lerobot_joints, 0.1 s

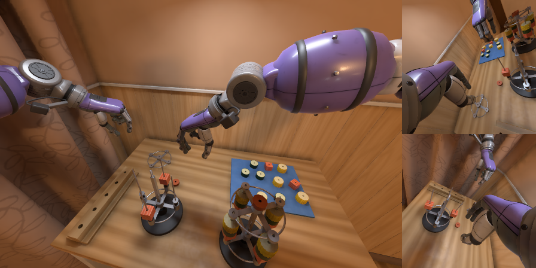R joints 129 34 -112 110 102 -40 12, 428 16 257, 0 1 -100, 46 89 1, 42, tips 15 19 124, 23 75 125, 6 75 125, -10 40 66. L joints -54 120 64 82 139 -57 -63, 524 261 261, 13 -10 -99, -36 92 -14, 10, tips 15 -29 124, 15 -65 125, 7 -43 74, -10 -40 66. Torso joints 518. Base. Camera 116 0 532, 82 0 -57, 0 -100 0
{"right_j1.pos": 129.0, "right_j2.pos": 33.6, "right_j3.pos": -111.6, "right_j4.pos": 110.4, "right_j5.pos": 102.1, "right_j6.pos": -40.2, "right_j7.pos": 11.6, "right_grip.pos": 43, "right_thumb_x.pos": 14.6, "right_thumb_y.pos": 18.5, "right_thumb_z.pos": 124.0, "right_index_x.pos": 23.3, "right_index_y.pos": 74.8, "right_index_z.pos": 124.7, "right_middle_x.pos": 6.0, "right_middle_y.pos": 75.3, "right_middle_z.pos": 125.1, "right_ring_x.pos": -9.8, "right_ring_y.pos": 40.4, "right_ring_z.pos": 65.8, "left_j1.pos": -54.4, "left_j2.pos": 120.3, "left_j3.pos": 64.4, "left_j4.pos": 81.6, "left_j5.pos": 138.5, "left_j6.pos": -56.6, "left_j7.pos": -63.4, "left_grip.pos": 10, "left_thumb_x.pos": 15.0, "left_thumb_y.pos": -29.4, "left_thumb_z.pos": 124.3, "left_index_x.pos": 15.2, "left_index_y.pos": -64.7, "left_index_z.pos": 125.5, "left_middle_x.pos": 6.5, "left_middle_y.pos": -43.3, "left_middle_z.pos": 74.0, "left_ring_x.pos": -9.8, "left_ring_y.pos": -40.3, "left_ring_z.pos": 66.1, "t1.pos": 518.5, "forward.pos": 0.0, "left.pos": 0.0, "turn_left.pos": 0.0}

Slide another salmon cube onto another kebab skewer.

{"right_j1.pos": 128.4, "right_j2.pos": 37.5, "right_j3.pos": -112.8, "right_j4.pos": 107.9, "right_j5.pos": 103.0, "right_j6.pos": -41.5, "right_j7.pos": 8.3, "right_grip.pos": 43, "right_thumb_x.pos": 14.8, "right_thumb_y.pos": 19.2, "right_thumb_z.pos": 124.0, "right_index_x.pos": 23.3, "right_index_y.pos": 74.9, "right_index_z.pos": 124.7, "right_middle_x.pos": 6.0, "right_middle_y.pos": 75.4, "right_middle_z.pos": 125.0, "right_ring_x.pos": -9.8, "right_ring_y.pos": 40.8, "right_ring_z.pos": 65.5, "left_j1.pos": -54.6, "left_j2.pos": 120.4, "left_j3.pos": 64.4, "left_j4.pos": 81.5, "left_j5.pos": 138.6, "left_j6.pos": -56.5, "left_j7.pos": -63.5, "left_grip.pos": 10, "left_thumb_x.pos": 15.1, "left_thumb_y.pos": -28.6, "left_thumb_z.pos": 125.0, "left_index_x.pos": 15.2, "left_index_y.pos": -64.8, "left_index_z.pos": 125.1, "left_middle_x.pos": 6.5, "left_middle_y.pos": -43.4, "left_middle_z.pos": 74.2, "left_ring_x.pos": -9.9, "left_ring_y.pos": -40.3, "left_ring_z.pos": 65.5, "t1.pos": 519.0, "forward.pos": 0.0, "left.pos": 0.0, "turn_left.pos": 0.0}
